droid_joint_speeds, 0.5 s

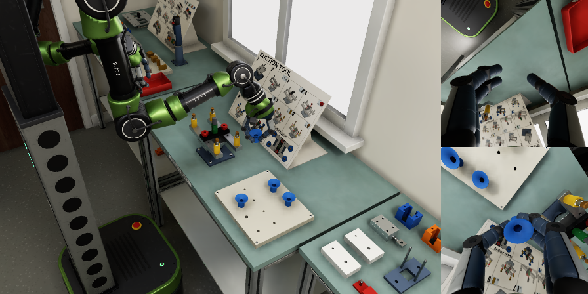R joints 16 -3 114 -21 -79 -148, 462 -366 172, -2 2 -100, -64 77 2, 7, tips 0 -12 143, 12 12 146, -12 13 146. L joints -36 -34 137 -46 -83 -97, 319 164 188, 26 -6 -97, 68 72 14, 42, tips 0 30 145, 12 -29 146, -12 -29 146. Torso joints 763. Base. Camera -213 -1152 970, 43 64 -63, 83 -56 -1

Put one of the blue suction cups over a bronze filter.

[-0.66, 0.02, 0.07, -0.25, -0.40, 0.49, 1.00, 0.000, -0.002, 0.002, 0.000, -0.002, 0.000, 0.000, 0.000, 0.000, 0.00, 0.00, 0.00, 0.00, 0.00, 0.00, 0.67, 0.000, 0.000, 0.000, 0.000, 0.000, 0.000, 0.000, 0.000, 0.000, 0.000, 0.000, 0.000, 0.000]
